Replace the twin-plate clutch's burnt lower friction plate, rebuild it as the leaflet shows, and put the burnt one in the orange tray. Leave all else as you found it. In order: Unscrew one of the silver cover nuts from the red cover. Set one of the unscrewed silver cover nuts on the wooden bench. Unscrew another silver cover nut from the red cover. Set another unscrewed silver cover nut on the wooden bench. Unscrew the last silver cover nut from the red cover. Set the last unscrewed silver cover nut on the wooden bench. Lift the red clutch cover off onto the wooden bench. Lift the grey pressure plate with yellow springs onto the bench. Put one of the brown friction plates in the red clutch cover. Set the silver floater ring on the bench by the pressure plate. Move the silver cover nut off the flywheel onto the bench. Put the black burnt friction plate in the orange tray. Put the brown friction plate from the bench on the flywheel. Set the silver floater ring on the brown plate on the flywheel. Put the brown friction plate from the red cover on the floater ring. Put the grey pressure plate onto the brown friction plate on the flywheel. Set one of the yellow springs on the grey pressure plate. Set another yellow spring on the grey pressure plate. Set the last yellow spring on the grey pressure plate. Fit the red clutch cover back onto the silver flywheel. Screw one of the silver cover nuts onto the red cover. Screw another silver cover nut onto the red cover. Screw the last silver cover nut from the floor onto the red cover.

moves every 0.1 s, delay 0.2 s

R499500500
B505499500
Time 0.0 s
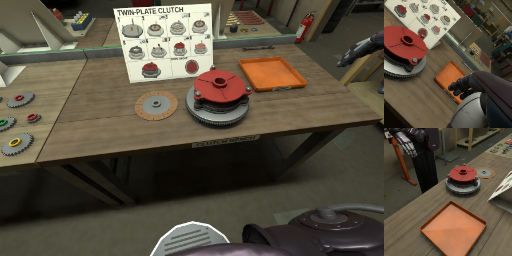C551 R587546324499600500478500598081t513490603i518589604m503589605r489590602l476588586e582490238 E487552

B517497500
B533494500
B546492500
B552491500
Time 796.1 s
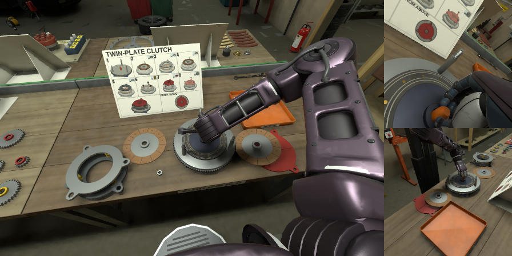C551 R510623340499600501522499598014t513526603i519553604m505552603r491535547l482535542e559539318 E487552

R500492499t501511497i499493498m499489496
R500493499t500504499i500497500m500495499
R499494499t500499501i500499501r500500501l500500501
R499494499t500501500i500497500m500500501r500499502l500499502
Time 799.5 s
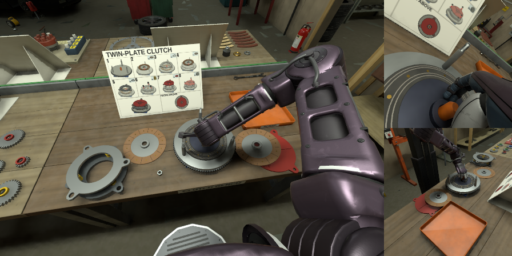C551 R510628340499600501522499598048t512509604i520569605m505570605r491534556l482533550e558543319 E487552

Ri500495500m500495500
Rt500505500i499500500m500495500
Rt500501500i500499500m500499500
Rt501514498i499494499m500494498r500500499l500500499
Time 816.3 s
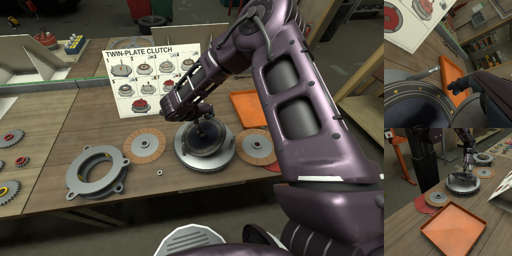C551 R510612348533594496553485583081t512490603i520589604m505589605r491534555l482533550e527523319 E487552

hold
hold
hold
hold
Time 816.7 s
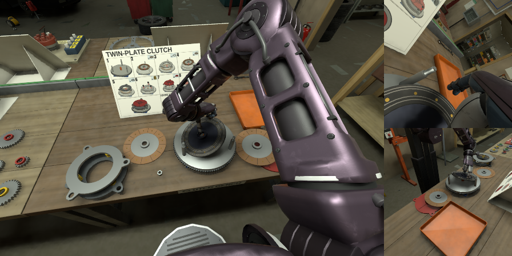C551 R512613350534594498556481581081t512489603i520589604m505589605r491534555l482533550e526524319 E487552

R497499498 B500499500
R495499498 B500497500
R494500498 B500494500
R493500497 B500492500
R491500497e491499498 B500490500
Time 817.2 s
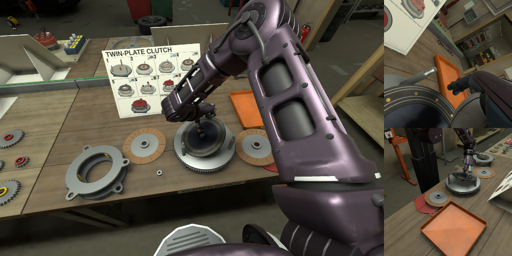C551 R511613349534594499556481581081t512489603i520589604m506589605r491534555l482533550e525525319 E487552

R488499496e488498498 B500489500
R486499496e487499498 B500487500
R486499496e487500498 B500486500
R485500495e487501497 B500485500
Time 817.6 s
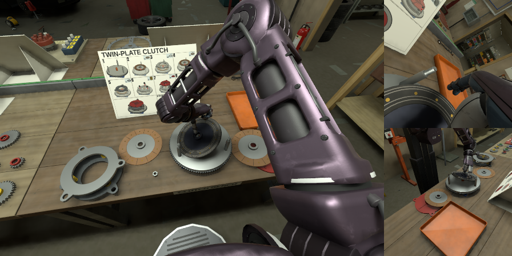C551 R507613349534594498556481581081t512489603i520589604m505589605r491534555l482533550e521525318 E487552

R485500495e486500496 B500484500
R483499495e485500496 B500483500
R484499496e486500496 B500483500
R484500495e486501496 B500484500
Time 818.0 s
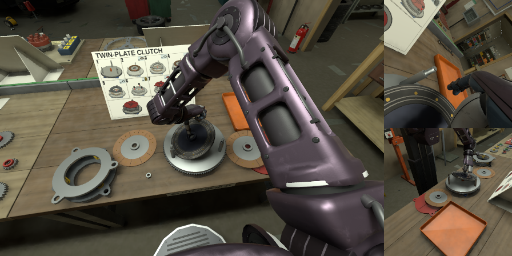C551 R500613347534594499556481581081t512489603i520589604m506589605r491534555l482533550e515525317 E487552

R484500495e486501496 B500485500
R485499495e487500496 B500485500
R485499496e488501496 B500486500
R487500496e489501495 B500487500
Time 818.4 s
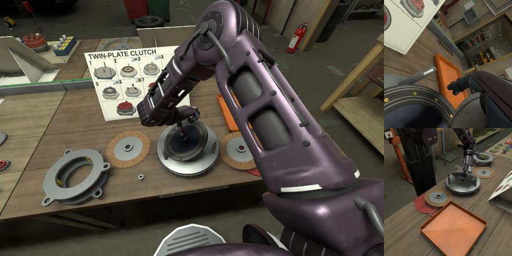C551 R494613346534594499556481581081t512489603i520589604m505589605r491534555l482533550e509526316 E487552

R489500496e491501496 B500489500
R490499496e493500497 B500490500
R492499497e494500498 B500492500
R494500498e495500498 B500494500
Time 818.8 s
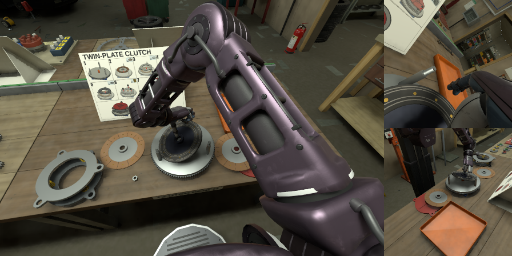C551 R489613345534594498556481581081t512489603i520589604m505589605r491534555l482533550e505526314 E487552

R496500498
hold
hold
hold
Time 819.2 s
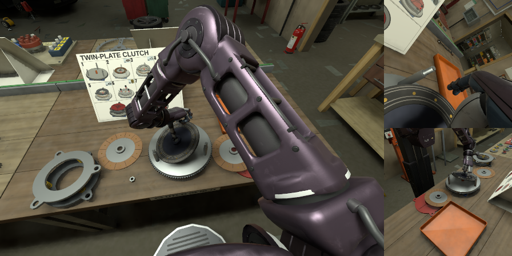C551 R487614344534594498556481581081t512489603i520589604m506589605r491534555l482533550e503526313 E487552

hold
R500500499
R500502499
R500504499
R501505499
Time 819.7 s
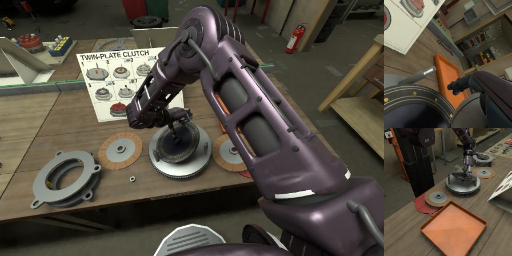C551 R487614344534594499556481581081t512489603i520589604m505589605r491534555l482533550e503526313 E487552

R502505500
R502505500
R502505499
R502505498
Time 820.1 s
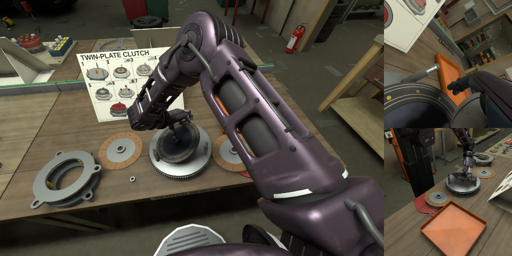C551 R488616344534594498556481581081t512489603i520589604m505589605r491534555l482533550e503528314 E487552

R502504498
R501503499
R501502499
R500501499
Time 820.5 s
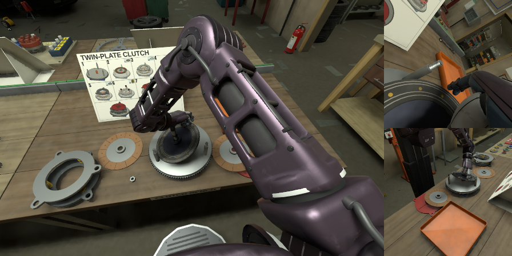C551 R489618344534594498556481581081t512489603i520589604m505589605r491534555l482533550e503530314 E487552

hold
hold
R500500499501499499500
R500501499
R500501499
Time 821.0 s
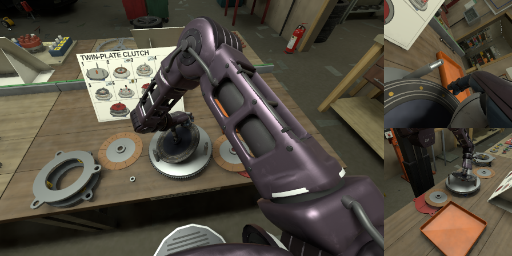C551 R489619344534594499556481581081t512489603i520589604m505589605r491534555l482533550e503530314 E487552

R500501499501500500500
Rt501500500
hold
hold
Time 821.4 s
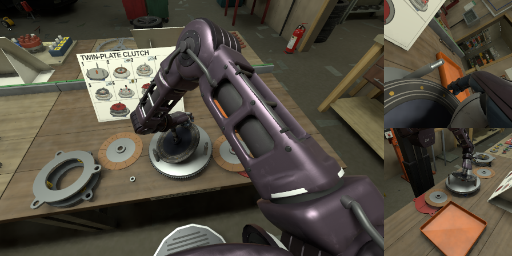C551 R489619344535594500555480581081t512489603i520589604m505589605r491534555l482533550e503530314 E487552

hold
hold
Rt500501500
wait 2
Rt499511502i500495501m500494500
hold
R501500499i500494500m500494500
R501500499t499503501i500495500m500499500
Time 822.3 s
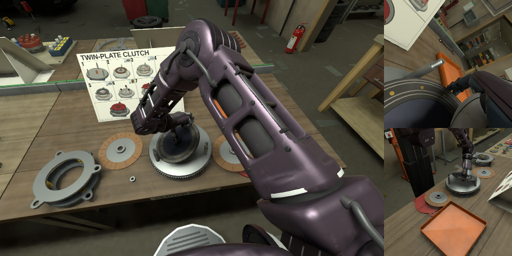C551 R489619344534594500555480581080t513493604i520585605m505585605r491534555l482533550e503530314 E487552

Rt499511502i500496501m500495501
Rt499521502i499493502m500491501r500500498l501500498
Rt500530501i499489502m500487500
Rt500528501r500500497
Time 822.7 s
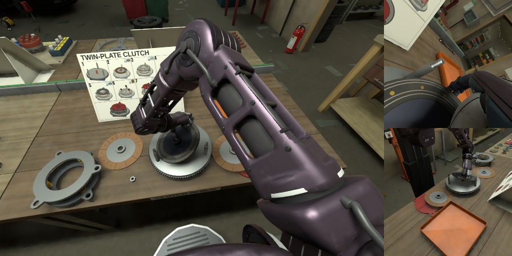C551 R489619344534594500555480581077t514494604i520583605m506584605r491534555l482533550e503530314 E487552

Rl501500498
Ri500488502r500500498
Rt499527501r500500498l500500498
hold
Rr500500498l500500498
hold
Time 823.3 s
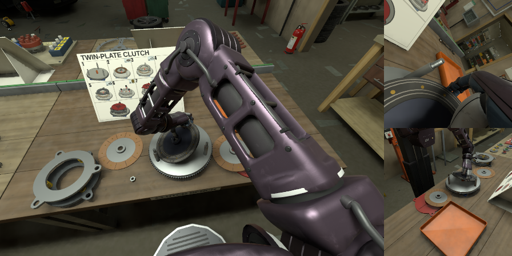C551 R489619344534594500555480581076t514495604i520583606m506584605r491534551l482533546e503530315 E487552

Rr500501498l500501498
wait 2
R501499500t498527501r500501499l500501499
R501498500
R501496500
R501494499
R501493499r500501499
R500492499
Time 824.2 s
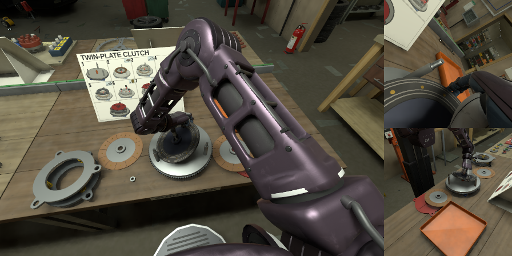C551 R489618344535594500555480581076t514495604i520583606m506584605r492535548l482535543e503530314 E487552

R499493499
R499494499
R499494499
hold
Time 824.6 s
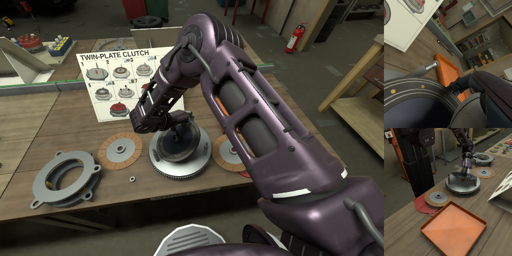C551 R489617344535594501555479581076t514496605i520583606m506584605r492536547l482535543e503528314 E487552

Rt497525500m500487500
R499498498499500500500
hold
hold
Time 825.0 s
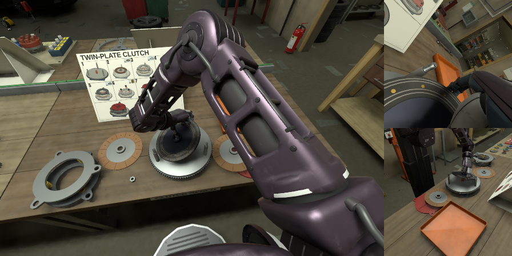C551 R489616344535594501555479581075t514496605i520583606m506584605r492536547l482535543e503528314 E487552

R500498500499499502500
R501497500498498503500
R502495499498498505500e514497505
R503494498499499506500e518496506
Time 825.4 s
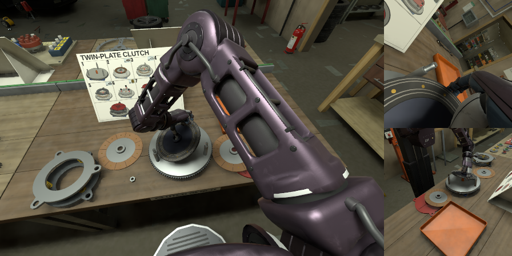C551 R489616344535594500555480581075t514496604i520583606m506584605r492536547l482535543e504528314 E487552

R504492499499500508500
R505491499499500510500
R504490499499500511500
R505490498499500511500
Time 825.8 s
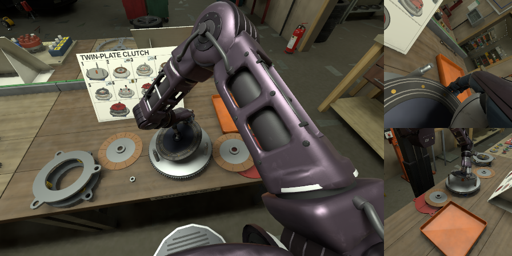C551 R490614344527596500555485582075t513496604i520583606m506585605r492536547l482535543e510525315 E487552

R505490499499501511500
R505491499499501511500
R503491499498500511500t500525501m499486500
R502491499498500510500e525497502
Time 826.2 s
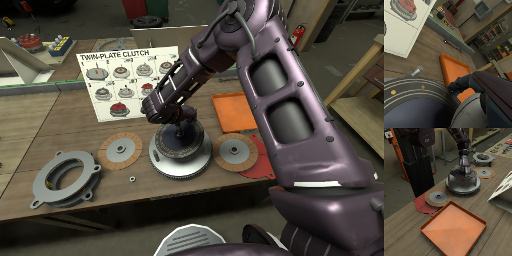C551 R492611344513599499556493582075t512496604i520583606m506585605r492536547l482535543e520521316 E487552

R501492499499500509500e524500503
R501494498499500507500t502525501i499487502e521503503
R500495499499500506500
R500496499499500504500
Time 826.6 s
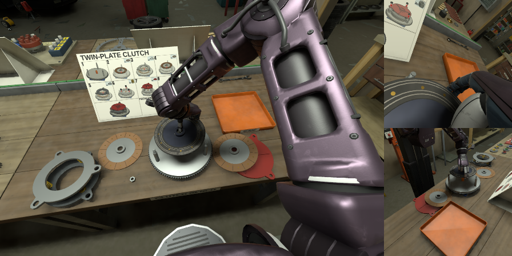C551 R493609344497600498557503582075t512496604i520583606m506585605r492536547l482535543e531520317 E487552

R499496499500500502500
hold
hold
hold
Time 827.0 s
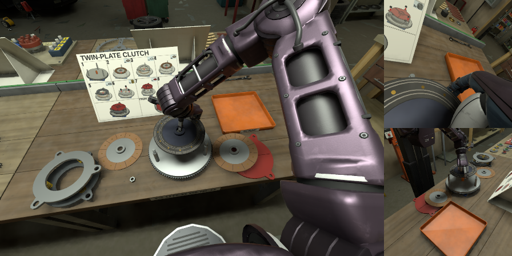C551 R493608345493600498557505582075t513496604i520584606m505585605r492536547l482535543e533520317 E487552

R502498500
R504498502
R506498504
R507498505
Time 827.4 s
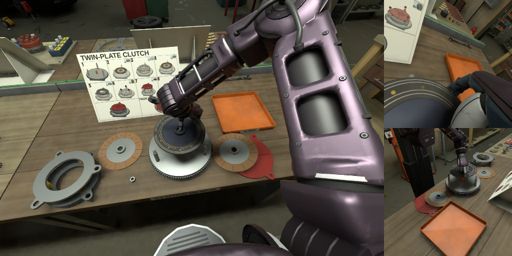C551 R494608345493600498557505582075t513496604i520584606m505585605r492536547l482535543e534520317 E487552

R509498506
R510498506
R512497508
R513497509
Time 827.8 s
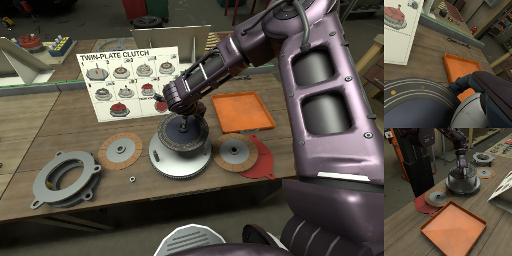C551 R497608348493600498557505582075t513496604i520584606m505585605r492536547l482535543e537520317 E487552

R514498510
R515499510
R517498510499500500500e521509500
R518498510
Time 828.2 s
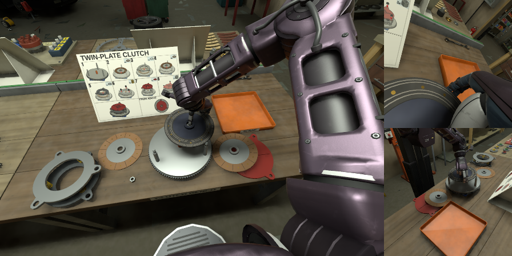C551 R503608353493600498557505582075t513496604i520584606m505585605r492536547l482535543e543521317 E487552

R519498511
R519498513e520507498
R519498513e522511499
R519498513e520511498
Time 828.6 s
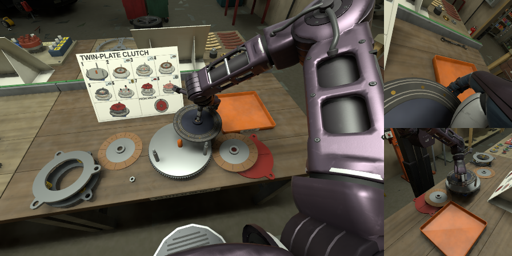C551 R511608358493600498557505582075t513496604i520584606m505585605r492536547l482535543e552524317 E487552

R520498515e520511497
R521498515e520513497
R522498515499500500500e518511497
R521499515e516512497
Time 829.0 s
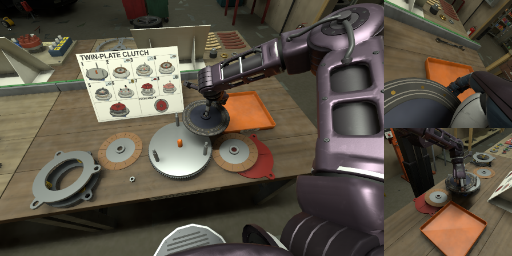C551 R520608364494600498557506582075t513496605i520584606m505585605r492536547l482535543e560529316 E487552

R520500515e515514497
R521500517
R522500516e512512497
R522500515500500500500e512513497
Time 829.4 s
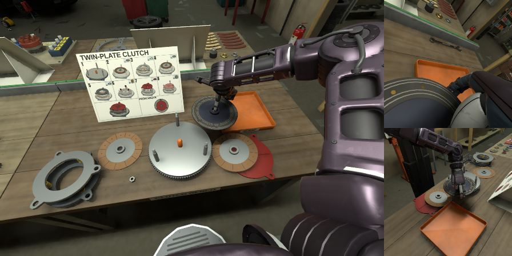C551 R529609371494600497557506582075t513496605i520584606m505585605r492536547l482535543e566533314 E487552

R522501515e511512497
R523501516e509512498
R523502516e508513498
R523503515499500500500
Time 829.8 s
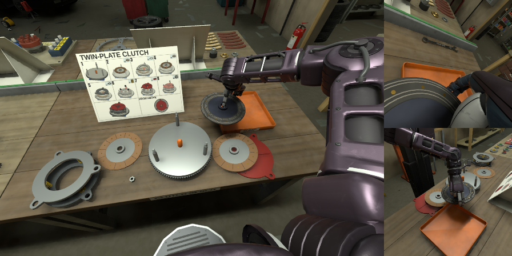C551 R539610378494600497557506582075t513496605i520584606m505585605r492536547l482535543e570538313 E487552

R522503515
R521504514
R521505513
R520507512
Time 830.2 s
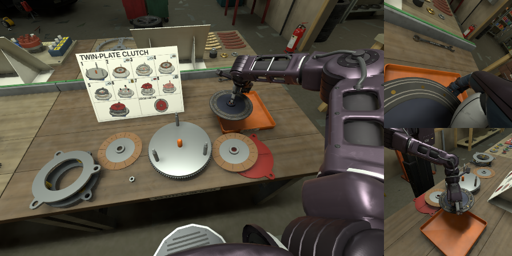C551 R547612384495600496557506582075t514496605i520584606m505585605r492536547l482535543e571541313 E487552

R519508512
R518509512
R516510511
R515511510
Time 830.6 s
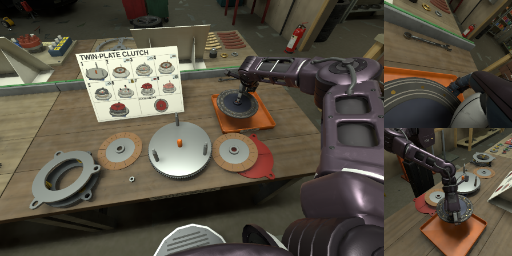C551 R557617391494600496557506582075t514496605i520584606m505585605r492536547l482535543e570547314 E487552

R513512509499500500500
R511513507
R507514505
R505514503
